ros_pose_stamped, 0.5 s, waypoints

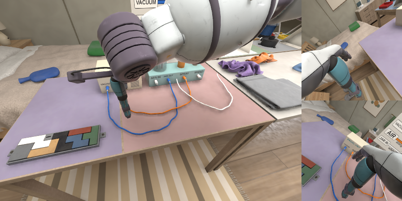R 597 -23 939, 5 0 -100, 100 2 5, 119, tips 21 -14 152, 30 130 154, 6 130 155. L 721 570 983, 2 0 -100, -100 8 -2, 119, tips 21 14 152, 30 -128 154, 6 -130 155. Camera 257 -24 1232, 70 -21 -69, -29 -96 0
right_pose: {position: {x: 0.5969, y: -0.0231, z: 0.9386}, orientation: {x: 0.701, y: 0.713, z: 0.019, w: 0.018}}
right_gripper: {position: 0.1190}
right_thumb: {thumb_x: 0.0212, thumb_y: -0.0138, thumb_z: 0.1517}
right_index: {index_x: 0.0300, index_y: 0.1296, index_z: 0.1536}
right_middle: {middle_x: 0.0060, middle_y: 0.1303, middle_z: 0.1545}
left_pose: {position: {x: 0.7208, y: 0.5704, z: 0.9827}, orientation: {x: -0.676, y: 0.737, z: -0.008, w: 0.006}}
left_gripper: {position: 0.1190}
left_thumb: {thumb_x: 0.0210, thumb_y: 0.0138, thumb_z: 0.1515}
left_index: {index_x: 0.0302, index_y: -0.1282, index_z: 0.1541}
left_middle: {middle_x: 0.0056, middle_y: -0.1299, middle_z: 0.1548}

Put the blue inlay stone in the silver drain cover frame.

right_pose: {position: {x: 0.6223, y: -0.2114, z: 0.9547}, orientation: {x: 0.685, y: 0.728, z: 0.006, w: 0.009}}
right_thumb: {thumb_x: 0.0219, thumb_y: -0.0133, thumb_z: 0.1516}
right_index: {index_x: 0.0299, index_y: 0.1295, index_z: 0.1537}
right_middle: {middle_x: 0.0060, middle_y: 0.1305, middle_z: 0.1545}
left_pose: {position: {x: 0.7212, y: 0.5702, z: 0.9832}, orientation: {x: -0.676, y: 0.737, z: -0.008, w: 0.006}}
left_gripper: {position: 0.1187}
left_thumb: {thumb_x: 0.0210, thumb_y: 0.0142, thumb_z: 0.1522}
left_index: {index_x: 0.0302, index_y: -0.1291, index_z: 0.1536}
left_middle: {middle_x: 0.0056, middle_y: -0.1293, middle_z: 0.1547}
